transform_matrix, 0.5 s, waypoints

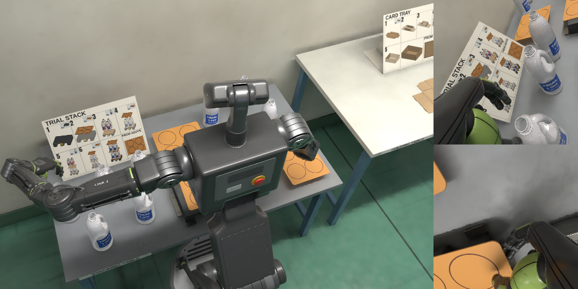R 311 -136 64, -44 81 -39, 19 -34 -92, 30, tips 15 24 125, 24 69 125, 7 69 126, -10 41 62, -22 40 57. L 370 586 283, 0 -1 -100, -65 76 -1, 51, tips 15 -14 124, 24 -80 126, 6 -80 125, -10 -40 66, -21 -39 60. Base. Camera -679 392 1684, 56 -26 -79, -38 -92 4
right matrix: 0.880 0.187 -0.436 0.311 0.475 -0.340 0.812 -0.136 0.003 -0.921 -0.388 0.064; gripper: 0.030; thumb: 0.015 0.024 0.125; index: 0.024 0.069 0.125; middle: 0.007 0.069 0.126; ring: -0.010 0.041 0.062; little: -0.022 0.040 0.057
left matrix: -0.757 -0.653 0.002 0.370 -0.653 0.757 -0.005 0.586 0.002 -0.005 -1.000 0.283; gripper: 0.051; thumb: 0.015 -0.014 0.124; index: 0.024 -0.080 0.126; middle: 0.006 -0.080 0.125; ring: -0.010 -0.040 0.066; little: -0.021 -0.039 0.060
base: 0.000 0.000 0.000

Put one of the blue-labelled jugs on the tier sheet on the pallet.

right matrix: 0.880 0.187 -0.436 0.322 0.474 -0.340 0.812 -0.158 0.004 -0.921 -0.389 0.078; gripper: 0.029; thumb: 0.015 0.025 0.125; ring: -0.010 0.041 0.064; little: -0.021 0.039 0.060
left matrix: -0.757 -0.653 0.002 0.370 -0.653 0.757 -0.005 0.586 0.001 -0.005 -1.000 0.283; little: -0.022 -0.039 0.059
